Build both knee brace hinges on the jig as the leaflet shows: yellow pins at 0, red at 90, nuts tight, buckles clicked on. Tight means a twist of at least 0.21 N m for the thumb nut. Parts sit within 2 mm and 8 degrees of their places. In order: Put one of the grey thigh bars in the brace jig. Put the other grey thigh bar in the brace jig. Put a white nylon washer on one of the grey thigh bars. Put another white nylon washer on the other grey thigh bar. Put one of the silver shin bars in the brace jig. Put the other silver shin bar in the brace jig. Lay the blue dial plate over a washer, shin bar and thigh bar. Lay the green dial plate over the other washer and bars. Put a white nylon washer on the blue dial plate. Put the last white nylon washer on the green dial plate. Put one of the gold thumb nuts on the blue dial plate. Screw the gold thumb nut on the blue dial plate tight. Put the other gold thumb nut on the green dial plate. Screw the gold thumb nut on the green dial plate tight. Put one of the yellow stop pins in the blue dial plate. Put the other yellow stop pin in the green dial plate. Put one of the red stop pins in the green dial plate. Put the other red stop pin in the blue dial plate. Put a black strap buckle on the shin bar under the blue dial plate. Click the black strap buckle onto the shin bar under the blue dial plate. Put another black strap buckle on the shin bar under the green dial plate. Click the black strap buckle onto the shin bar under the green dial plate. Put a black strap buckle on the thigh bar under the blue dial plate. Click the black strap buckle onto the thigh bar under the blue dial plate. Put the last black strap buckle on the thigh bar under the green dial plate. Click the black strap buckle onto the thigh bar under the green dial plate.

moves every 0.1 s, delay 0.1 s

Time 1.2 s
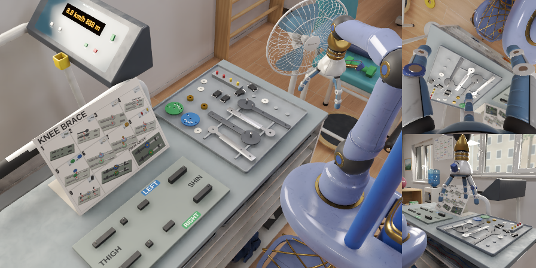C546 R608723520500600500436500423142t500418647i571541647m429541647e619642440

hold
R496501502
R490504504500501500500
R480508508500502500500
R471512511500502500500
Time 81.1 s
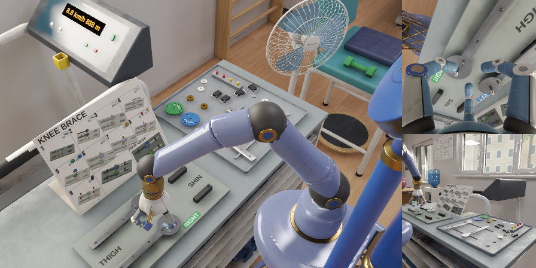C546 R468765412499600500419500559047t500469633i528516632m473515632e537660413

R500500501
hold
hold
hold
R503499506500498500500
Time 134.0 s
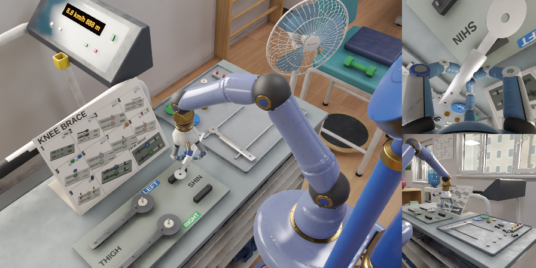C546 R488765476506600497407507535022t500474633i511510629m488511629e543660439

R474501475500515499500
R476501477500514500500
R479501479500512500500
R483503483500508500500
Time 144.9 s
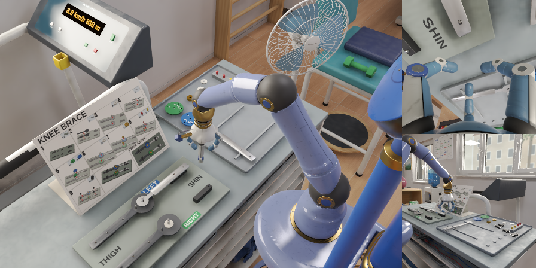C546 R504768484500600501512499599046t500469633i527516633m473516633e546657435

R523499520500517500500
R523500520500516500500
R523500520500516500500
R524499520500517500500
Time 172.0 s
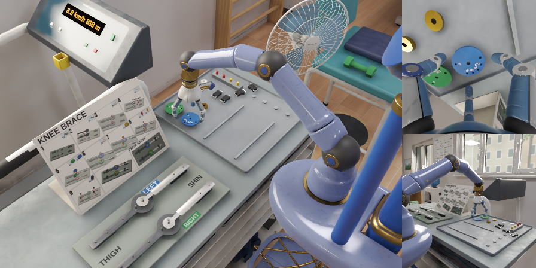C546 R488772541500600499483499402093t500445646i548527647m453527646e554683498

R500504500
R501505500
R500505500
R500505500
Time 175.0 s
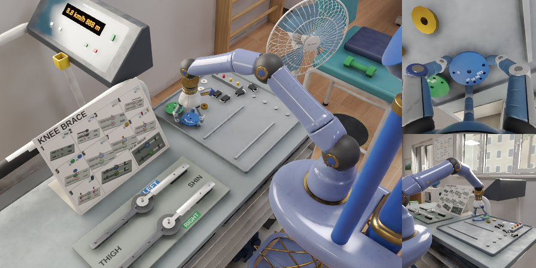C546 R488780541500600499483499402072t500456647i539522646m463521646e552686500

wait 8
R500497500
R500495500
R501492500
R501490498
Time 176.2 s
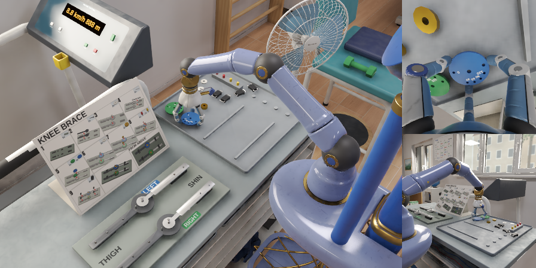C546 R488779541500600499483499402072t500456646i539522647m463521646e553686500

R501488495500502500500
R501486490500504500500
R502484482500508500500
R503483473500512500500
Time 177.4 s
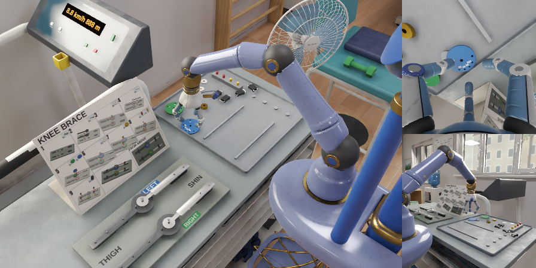C546 R490767527500600500460500408057t500462640i532518640m470518639e556671489

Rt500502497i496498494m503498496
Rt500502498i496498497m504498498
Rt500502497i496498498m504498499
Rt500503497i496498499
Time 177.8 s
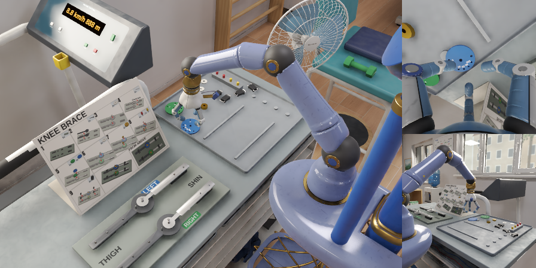C546 R490767526499600501461500408049t500466636i528516633m473516633e556671489

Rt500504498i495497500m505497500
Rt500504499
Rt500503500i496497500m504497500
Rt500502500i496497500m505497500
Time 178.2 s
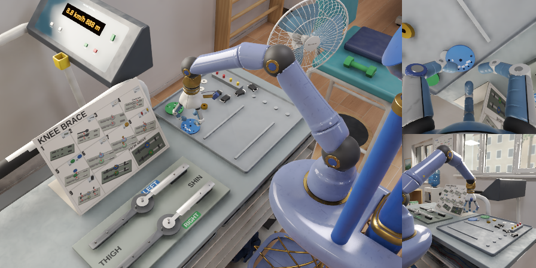C546 R490767526499600501461500408039t500470633i523513633m478513633e556671489

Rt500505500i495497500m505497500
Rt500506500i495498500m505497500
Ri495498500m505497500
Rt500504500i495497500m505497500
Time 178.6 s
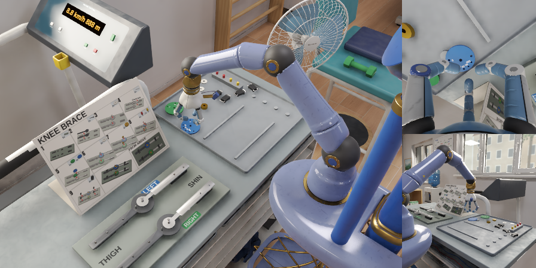C546 R490767526499600501461500408027t500475633i518510633m483510633e556671489

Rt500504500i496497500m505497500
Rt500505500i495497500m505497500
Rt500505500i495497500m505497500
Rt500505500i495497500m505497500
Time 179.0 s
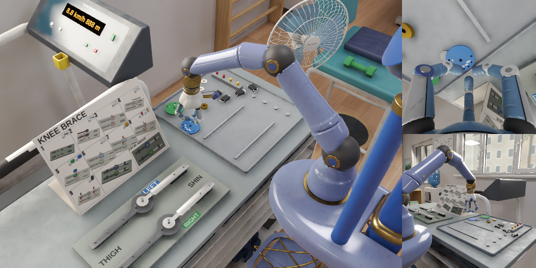C546 R490767526499600501461500408015t500480633i512507633m489506633e556671489

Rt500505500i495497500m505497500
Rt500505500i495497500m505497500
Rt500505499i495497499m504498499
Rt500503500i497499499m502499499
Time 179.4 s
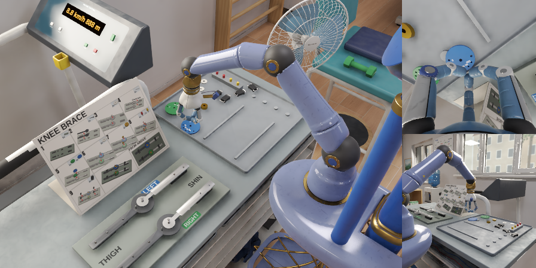C546 R490767526499600501461500408003t500487633i507504634m494503634e556671489

Rt500492508i506504507m494505506
Rt500471517i526516516m475516515
Rt500450517i551530515m449531515
Rt500447507i551530507m448530507
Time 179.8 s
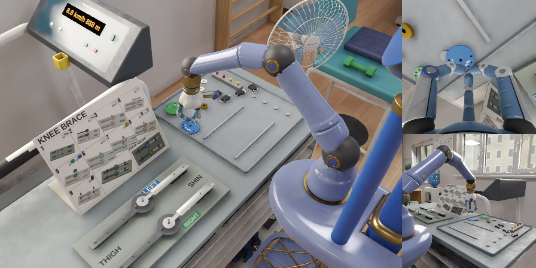C546 R490767526499600501461500408019t500478642i514508642m487508641e556671489

Rt500460498i539523498m460523498
Rt500477495i521512495m478512495
hold
Rt500495498
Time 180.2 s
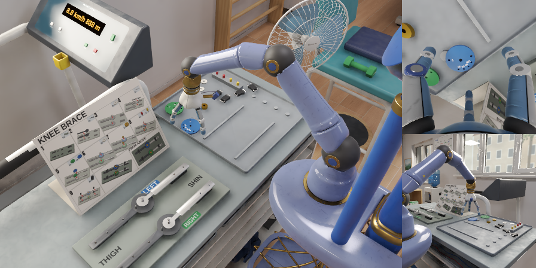C546 R490767526499600501461500408139t500422648i567539649m433539648e556671489

Rt500497499i502501499
hold
R500500500500501500500t500502500i499500500m501500500
R500501501500502500500
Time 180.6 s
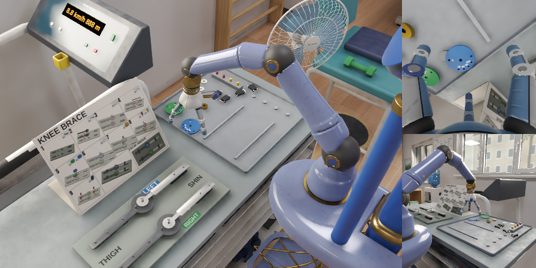C546 R490767526499600501461500408142t500417646i571541647m429540647e556671489

R500503503500504500500t500506500i496498500m504498500
R499505504500506500500t500505500
R499506505500507500500t500509500i493496499m507496499
R498507506500508500500t500511500i491495499m509495499
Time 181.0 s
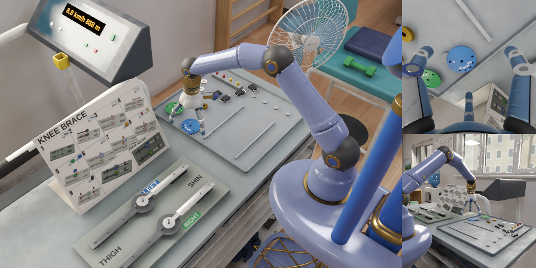C546 R490769527500600501455500411139t500423647i567539647m433539647e556672490

R498507506500509500500t500509500i491495500m509495500
R499507506499509500500t500507500i490494500m510494500
R499506506500508500500t500505500i490494500m511494500
R499506506500507500500t500505500i490494500m510494500
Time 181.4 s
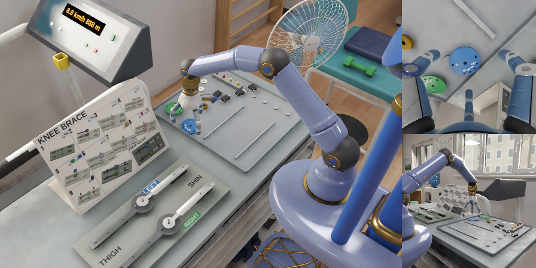C546 R489772530500600500444500417114t500435647i556533647m443533647e554675491

R499505505500506500500t500506500i490494500m510494500
R500504504500505500500t500507500i496497500m504497500
R500502502500503500500t500508500i496498500m504498500
Rt500508500i498499500
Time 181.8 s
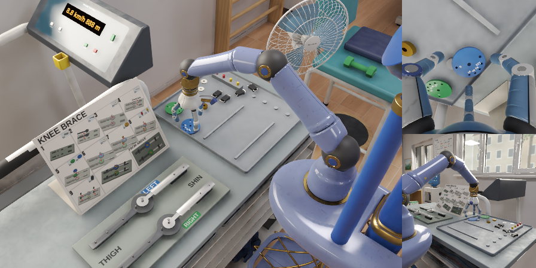C546 R489774532500600500436500423092t500442647i545526647m455526647e552678492

Rt500499500i494497500m506497500
Rt500498500i499499500m501500500
Rt500503500
Rt500506500i496498500m504498500
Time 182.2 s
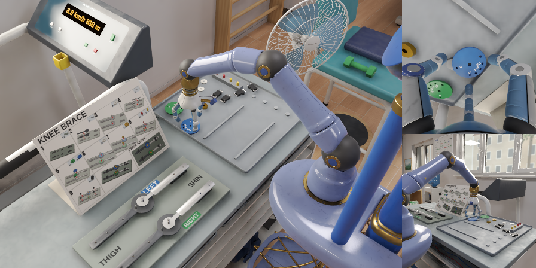C546 R489774532500600500436500423084t500445647i541524647m459524647e552678492

Rt500501500i501501500m499500500
Rt500501500
hold
Rt500499500i503502500m497502500
R500501500m497502500
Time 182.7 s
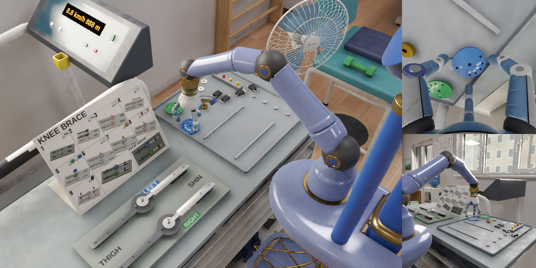C546 R489774532500600500436500423083t500450647i543525647m458524647e552678492

R501503499i502501500
R501504499
R500504500
R500505500
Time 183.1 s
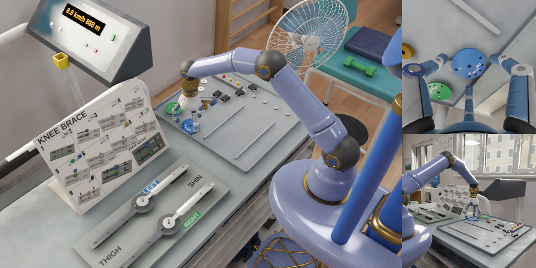C546 R489775532500600500436500423087t500448647i544526647m455526647e552678492

R500505500
R500505500
R500505500
R500505500
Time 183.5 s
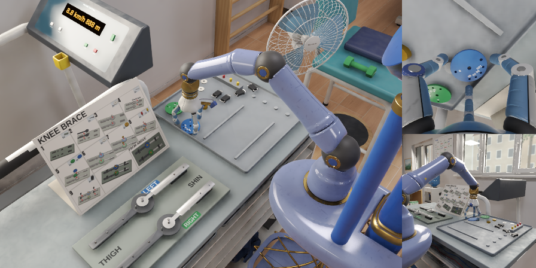C546 R489778532500600500436500423087t500448647i545526647m455526647e552679492

R500504500
R500503499
R501503499
R501502500
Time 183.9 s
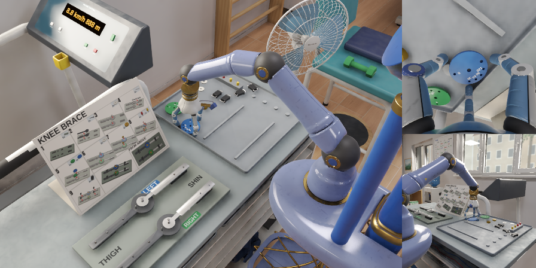C546 R489780532500600500436500423087t500448647i545526647m455526647e551680493

R500502501
hold
R500501500
R500500500
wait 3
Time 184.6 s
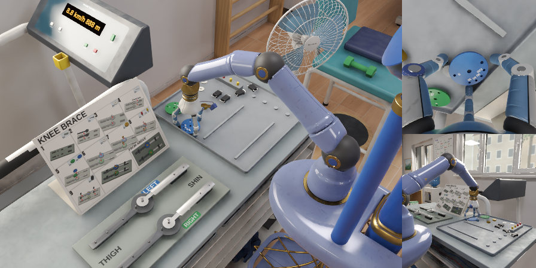C546 R489780532500600500436500423088t500448647i545526647m455526647e551680493

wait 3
R500499500
R500499501
R500499503
R501499504t500503500i497498500m503498500
R501500505t500506499i492495499m508495499
R501500505t500502500i498499500m502499500
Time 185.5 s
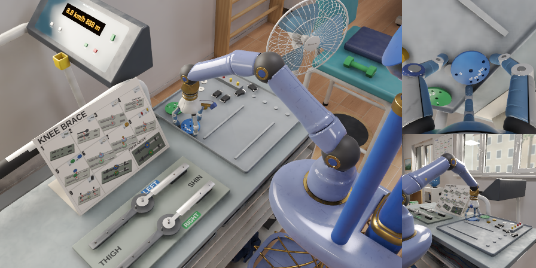C546 R489780533500600500436500423087t500449647i544526647m455526647e551680493

R501500504t500499500i502501500m499501500
R501499504i503502500
R501500505
R500500505t500501500i499500500m500499500
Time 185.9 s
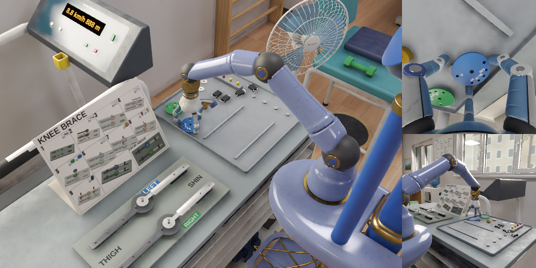C546 R490780535500600500436500423083t500451647i543525647m457525646e551681494

R500500505t500501500i499500500m500499500
R500500504t500502500i497498500m503498500
R501500505t500501500i499499500m501500500
R501500505i499499500
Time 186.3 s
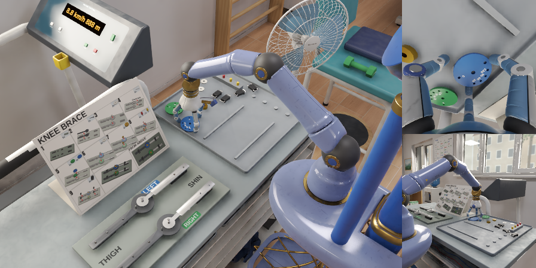C546 R490780537500600500436500423082t500451647i543525646m457524646e551682495

R501500505
R501500505
R501500505
R501500505i498499500
